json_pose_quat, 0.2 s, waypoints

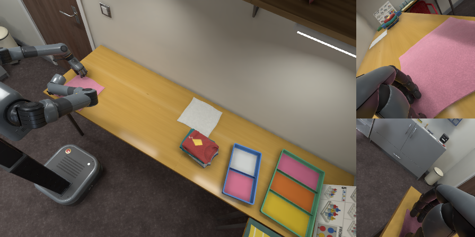R 377 178 838, 1 0 -100, 3 100 0, 28, tips 17 24 123, 25 68 124, 6 68 124, -15 69 121. L 599 166 838, 0 0 -100, 1 100 0, 27, tips 17 -24 124, 25 -68 124, 6 -68 124, -15 -69 121. Base. Camera -48 -911 2115, 48 16 -86, 48 -87 11
{"right": {"position": [0.377, 0.178, 0.838], "rotation": [0.003, 0.013, 1.000, 0.000], "gripper": 0.028, "thumb": [0.017, 0.024, 0.123], "index": [0.025, 0.068, 0.124], "middle": [0.006, 0.068, 0.124], "ring": [-0.015, 0.069, 0.121]}, "left": {"position": [0.599, 0.166, 0.838], "rotation": [0.001, 0.004, 1.000, 0.001], "gripper": 0.027, "thumb": [0.017, -0.024, 0.124], "index": [0.025, -0.068, 0.124], "middle": [0.006, -0.068, 0.124], "ring": [-0.015, -0.069, 0.121]}, "base": [0.000, 0.000, 0.000]}

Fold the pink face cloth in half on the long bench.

{"right": {"position": [0.376, 0.177, 0.833], "rotation": [0.001, 0.014, 1.000, -0.001], "gripper": 0.016, "thumb": [0.018, 0.037, 0.120], "index": [0.025, 0.062, 0.123], "middle": [0.006, 0.065, 0.123], "ring": [-0.014, 0.063, 0.121]}, "left": {"position": [0.600, 0.166, 0.833], "rotation": [0.000, 0.004, 1.000, 0.002], "gripper": 0.019, "thumb": [0.018, -0.033, 0.122], "index": [0.025, -0.064, 0.123], "middle": [0.006, -0.067, 0.124], "ring": [-0.014, -0.063, 0.121]}}
